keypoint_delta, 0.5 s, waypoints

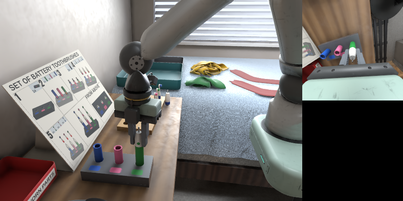R -35 353 495, 0 100 0, 94 0 -34, 22. Base. Camera 467, 0 43 90, 100 1 0

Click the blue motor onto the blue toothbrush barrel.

R500500500481501509518501495 B500500500
